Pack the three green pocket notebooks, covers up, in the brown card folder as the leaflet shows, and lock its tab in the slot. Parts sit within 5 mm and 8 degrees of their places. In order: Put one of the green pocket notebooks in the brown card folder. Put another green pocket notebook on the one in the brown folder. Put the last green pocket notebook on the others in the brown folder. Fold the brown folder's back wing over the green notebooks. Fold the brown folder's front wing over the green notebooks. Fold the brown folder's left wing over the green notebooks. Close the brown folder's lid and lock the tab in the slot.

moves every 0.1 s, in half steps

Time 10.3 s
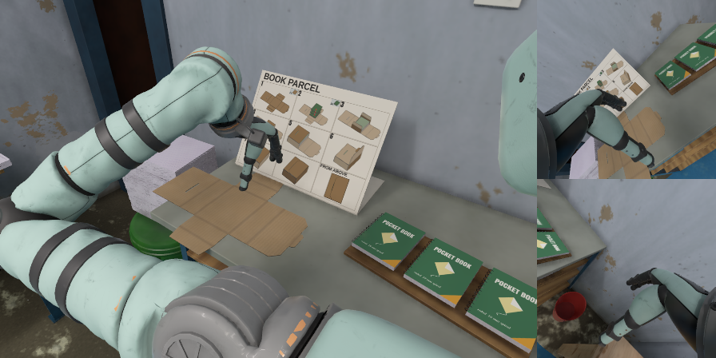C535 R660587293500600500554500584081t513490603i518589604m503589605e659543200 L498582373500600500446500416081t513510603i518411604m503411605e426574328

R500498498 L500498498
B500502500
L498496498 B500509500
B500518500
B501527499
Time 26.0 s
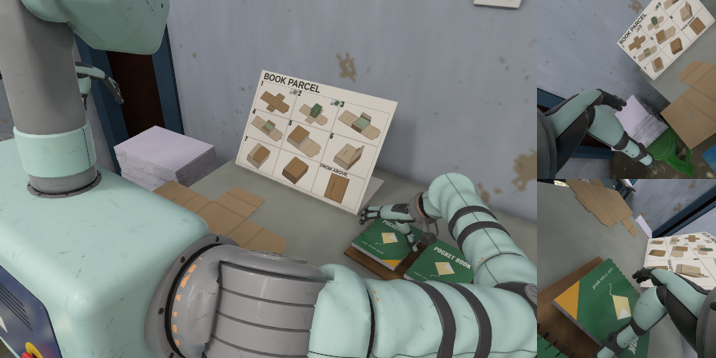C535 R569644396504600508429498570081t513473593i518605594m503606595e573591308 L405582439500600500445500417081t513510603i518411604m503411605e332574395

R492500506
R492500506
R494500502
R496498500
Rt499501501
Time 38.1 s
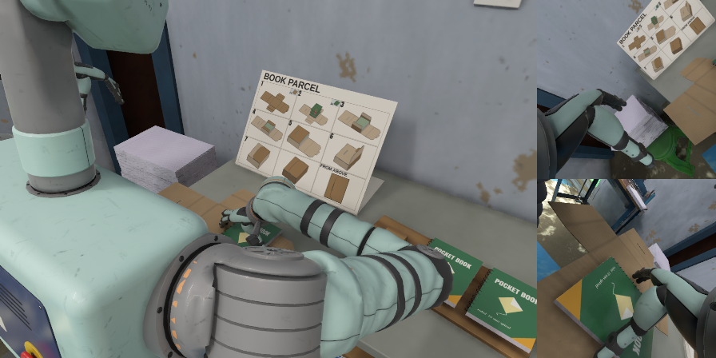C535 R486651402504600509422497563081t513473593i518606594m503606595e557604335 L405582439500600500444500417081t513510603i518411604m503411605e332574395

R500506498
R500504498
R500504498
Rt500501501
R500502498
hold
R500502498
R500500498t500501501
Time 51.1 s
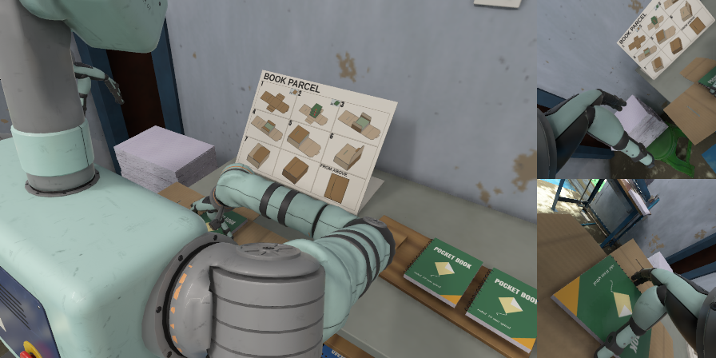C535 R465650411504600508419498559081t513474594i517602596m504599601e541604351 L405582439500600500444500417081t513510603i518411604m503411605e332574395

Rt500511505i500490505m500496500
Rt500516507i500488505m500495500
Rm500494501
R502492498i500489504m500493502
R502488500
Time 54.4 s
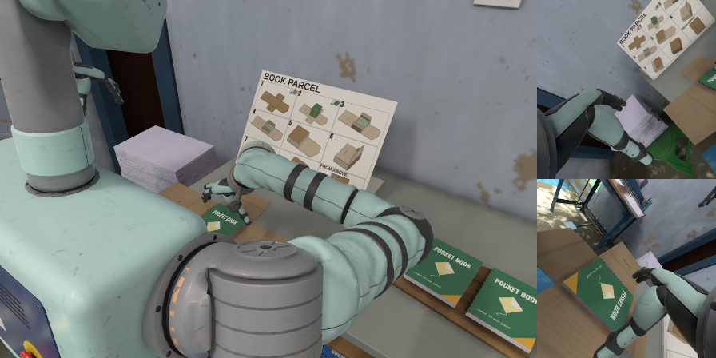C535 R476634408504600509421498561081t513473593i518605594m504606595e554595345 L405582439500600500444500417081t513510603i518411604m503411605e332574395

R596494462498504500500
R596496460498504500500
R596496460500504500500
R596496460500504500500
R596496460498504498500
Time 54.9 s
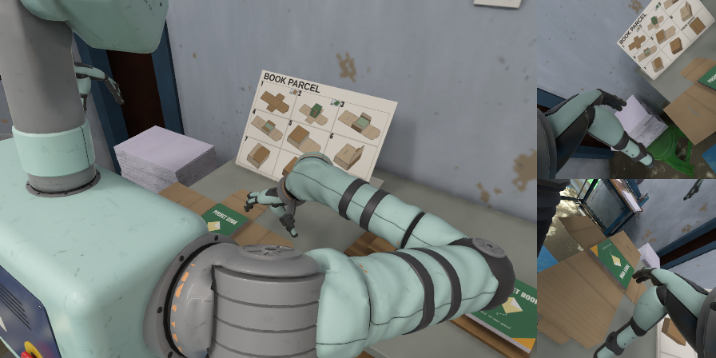C535 R505633396504600509423497564081t513473593i518605594m504606595e569590323 L405582439500600500444500417081t513510603i518411604m503411605e332574395

R596496460498504498500e529482419
R596496460500504500500e523482417
R596498460500504500500
R598498460498506500500
R596496462498506500500
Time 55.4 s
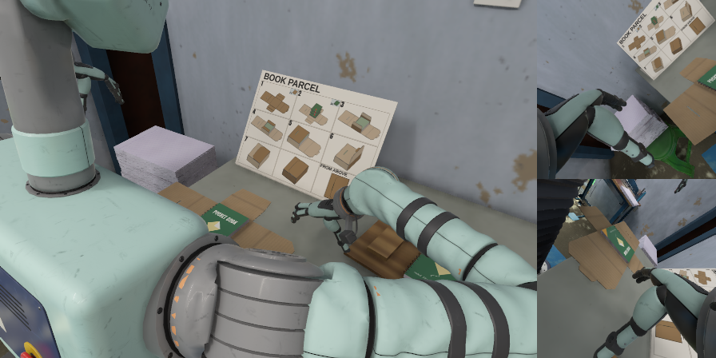C535 R531633385504600508426498567081t513473593i518605594m504606595e575583300 L405582439500600500444500417081t513510603i518411604m503411605e332574395

R594494462
R595494464500504500500
R597496468500506500500
R597496474
R597496480
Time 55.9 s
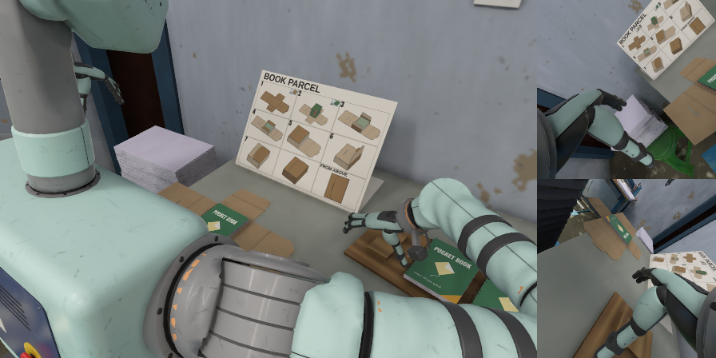C535 R555632377504600508428497570081t513473593i518605594m504606595e576578286 L405582439500600500444500417081t513510603i518411604m503411605e332574395

R599496486
R600496494
R600496498
R600496498
R592496500
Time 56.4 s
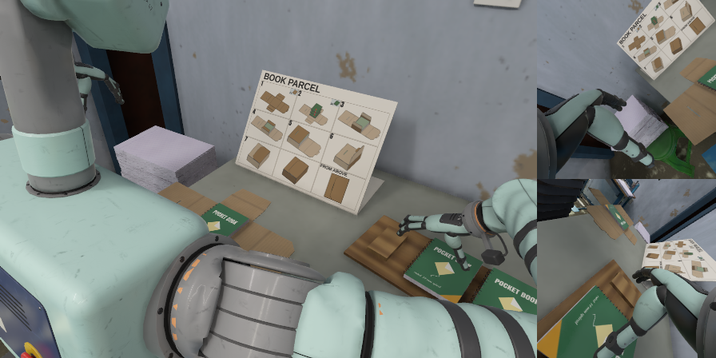C535 R586631374504600508428497570081t513473593i518605594m504606595e576580290 L405582439500600500444500417081t513510603i518411604m503411605e332574395

R556494500
hold
hold
R498498498
R498504498
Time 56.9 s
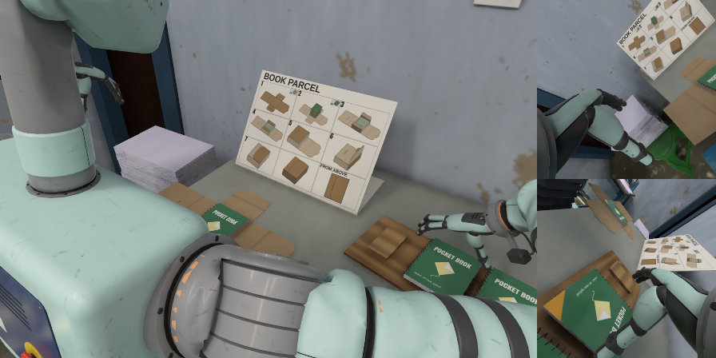C535 R593631374504600508428498570081t513473593i518605594m504606595e576580293 L405582439500600500444500417081t513510603i518411604m503411605e332574395

R496536502498502498500
R496564506
R498556504
R498534498
R496516498
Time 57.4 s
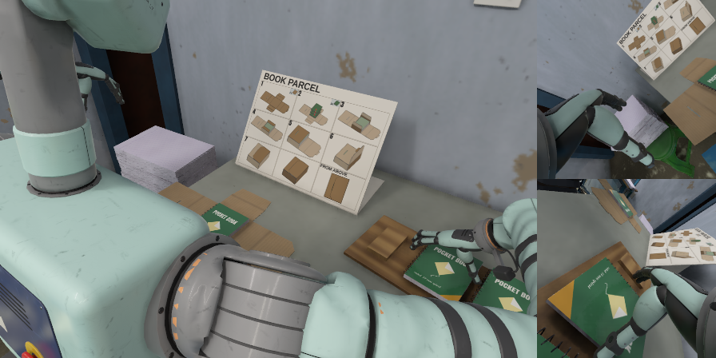C535 R593643375505600507429499570081t513473593i518605594m504606595e575587295 L405582439500600500444500417081t513510603i518411604m503411605e332574395

R496506498
R494502502
R492500508
R492500508
R492500506
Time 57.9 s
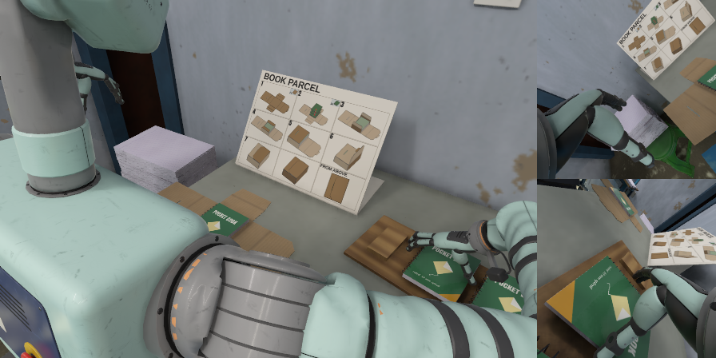C535 R591645376505600507429499570081t513473593i518605594m504606595e574588296 L405582439500600500445500417081t513510603i518411604m503411605e332574395

hold
hold
R502498494t499500500
R508498490e500496498
R506498492e500494498
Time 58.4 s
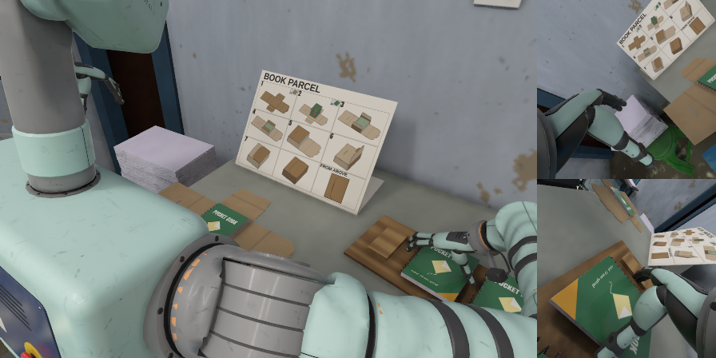C535 R592645376505600507429499570081t513473593i518605594m504606595e575588295 L405582439500600500444500417081t513510603i518411604m503411605e332574395

hold
hold
Rt500503502i500499501m500497502
Rt500505504i500496503m500495504
hold
Ri500496503m500495503
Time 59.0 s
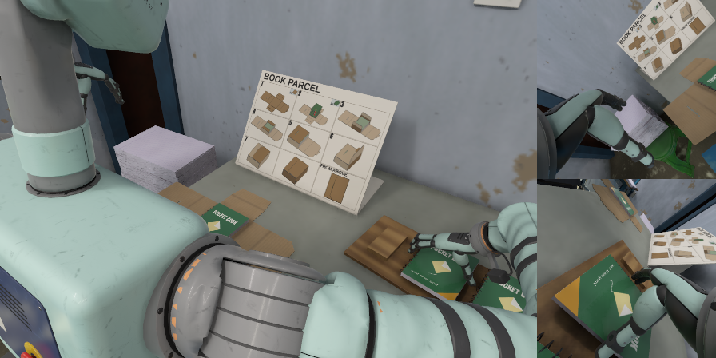C535 R592645375505600507429499570081t512476596i518602596m504602598e575587295 L405582439500600500445500417081t513510603i518411604m503411605e332574395

Rt501499499i500496503m500494503
Ri500501500m500499500
Rt500504501i500498501m500498500
Rt500510505i500494502m500496501
Rt500514506i500491503m500494501
Ri500492503m500494502
Rt501514506i500490504m500492503
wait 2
R498496498
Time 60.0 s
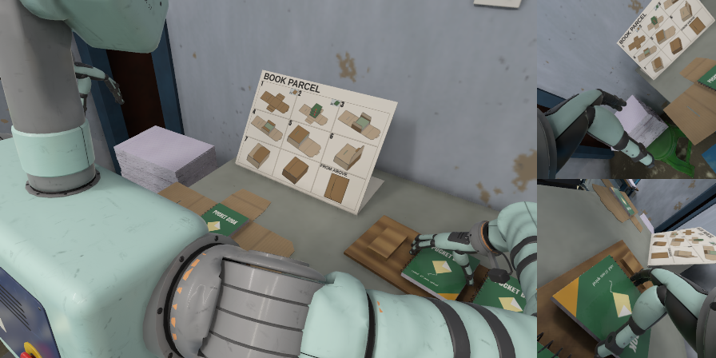C535 R592645375505600507429499570081t513479597i518599598m504599600e575587295 L405582439500600500445500417081t513510603i518411604m503411605e332574395

R496486498502500500500
R488458498
R474434497
R440450496
R408480494t499513505
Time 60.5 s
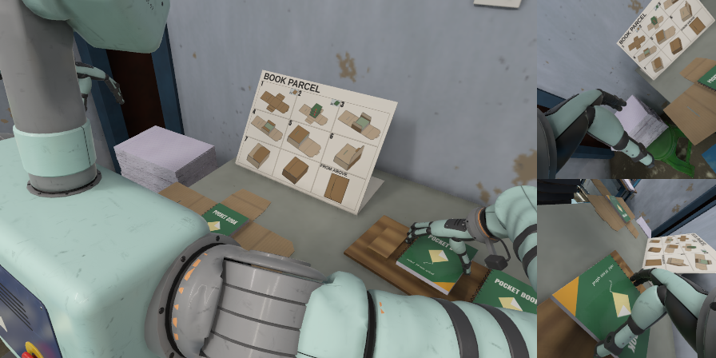C535 R585635375506600508429499570081t514479597i518598598m504598600e575581290 L405582439500600500444500417081t513510603i518411604m503411605e332574395

R394496496
R392500498500498502500
R392502504
R393502512e501500514
R395500520500496502500
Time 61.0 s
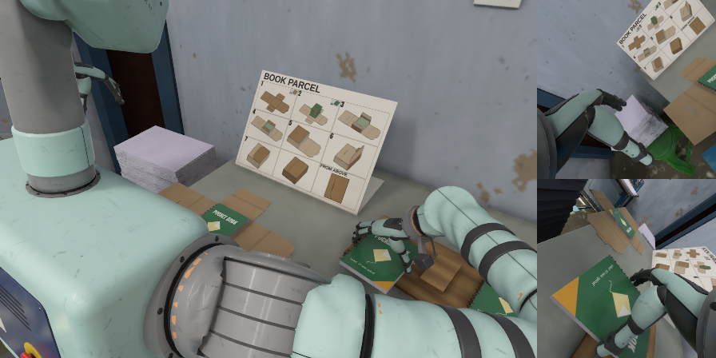C535 R559636376506600507429499570081t514479598i518598598m504598600e575580287 L405582439500600500445500417081t513510603i518411604m503411605e332574395

R395500528
R397500534502496502500
R399500536502494502500
R401500536t498512505
R401500536500496500500
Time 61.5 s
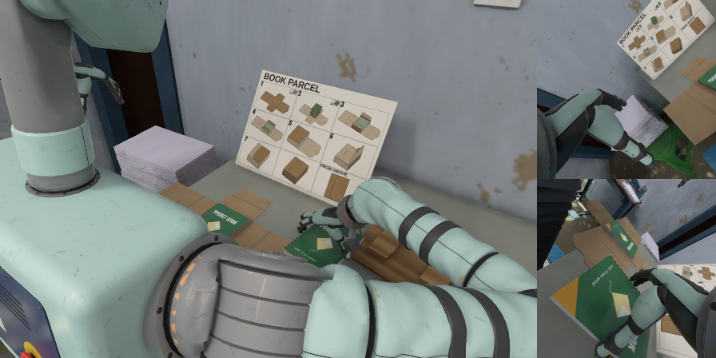C535 R531637385505600508426499567081t514479598i518598598m504598600e574587303 L405582439500600500445500417081t513510603i518411604m503411605e332574395

R403498536500494500500
R401498536
R401500536502496500500
R401500536502496500500
R403500536502496502500t501512505
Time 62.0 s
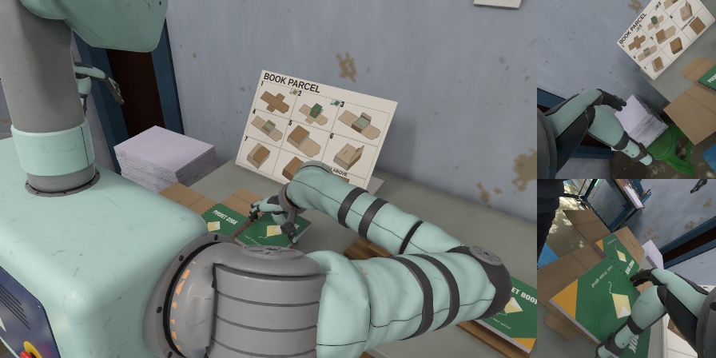C535 R501638398505600507423499564081t512478598i518598598m504598601e566594327 L405582439500600500445500417081t513510603i518411604m503411605e332574395

R403500536502496502500
R403500536502496500500
R403498536502494500500
R403500536
R409500532502496500500
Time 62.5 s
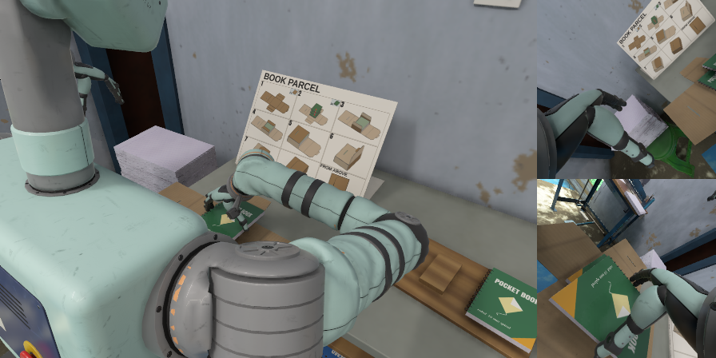C535 R473639409505600508421499561081t513478598i518598598m504598601e549598348 L405582439500600500445500417081t513510603i518411604m503411605e332573395

R445498518
R484496503
hold
R504496496500500502500
hold
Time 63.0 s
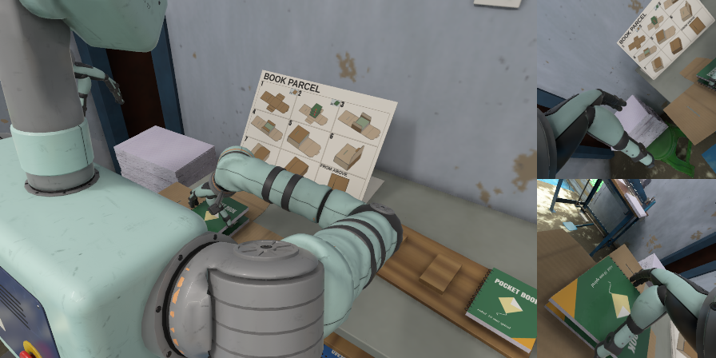C535 R466639411504600508420498560081t513478598i518598598m504598601e544598353 L405582439500600500444500417081t513510603i518411604m503411605e332573395

hold
hold
Rt500512504i499491504
R502504498
R504518500
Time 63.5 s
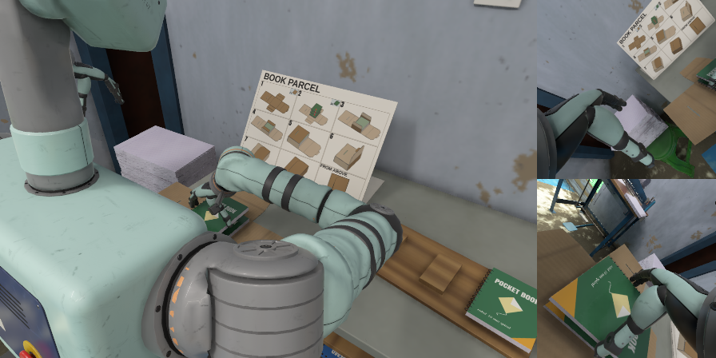C535 R466640411504600508420498560081t514479598i518598599m504598601e544599353 L405582439500600500445500417081t513510603i518411604m503411605e332573395

R502524500
R500520498
R500514498
R500506498
R500500496
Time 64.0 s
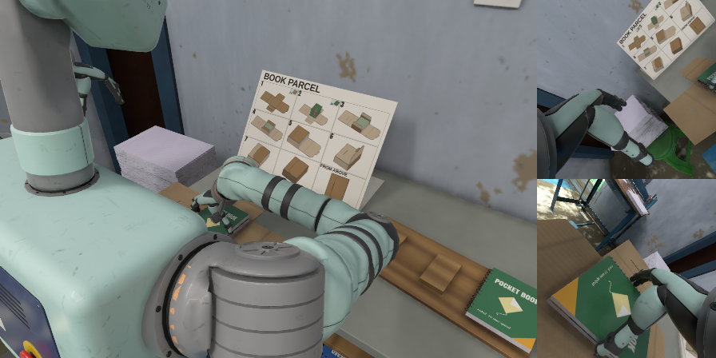C535 R466646412504600508420498560081t514479598i517599598m504598601e543602351 L405582439500600500444500417081t513510603i518411604m503411605e332573395

R500498496t498510504i500489504m500492502
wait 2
R502498498t499505502i500495502m500496501
Rt501500500i500501500m500501500
Rt499499499i500501499m500501499
R500498498t499498499i500501499m500501499
Rt498498498i500501498m500502498
Rt500497498i500503498m500503498
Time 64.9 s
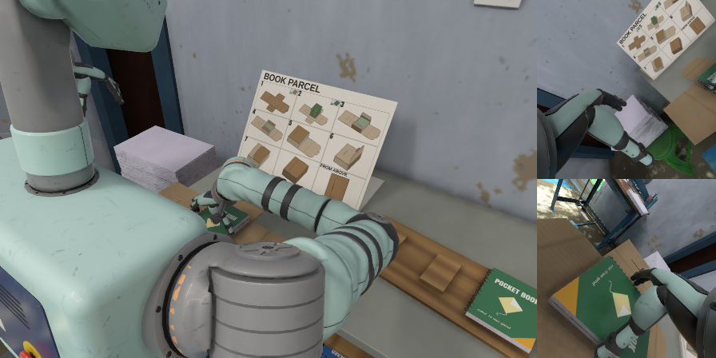C535 R466646412504600508420499560081t513477596i518601597m504601599e542602351 L405582439500600500444500417081t513510603i518411604m503411605e332573395

Rt500495496i500505496m500506495
Ri500504497
Rt500498498m500503497
Ri500501500
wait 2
R506454494
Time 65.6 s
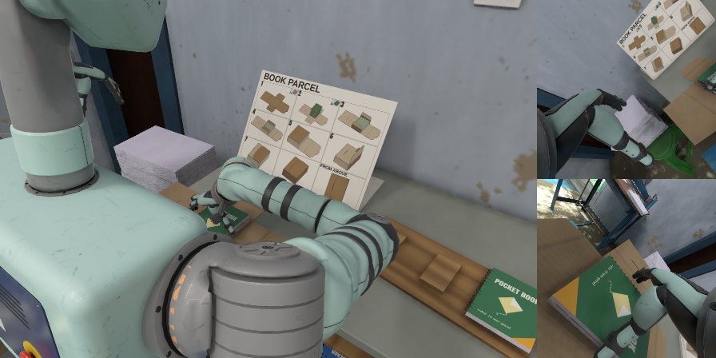C535 R466646412504600508420498560081t513473593i518606594m504606595e543602351 L405582439500600500444500417081t513510603i518411604m503411605e332573395

R518418491
R549436478500502500500e545466482
R579468465500504500500e562486452
R594486460500504500500
R598494460498504500500
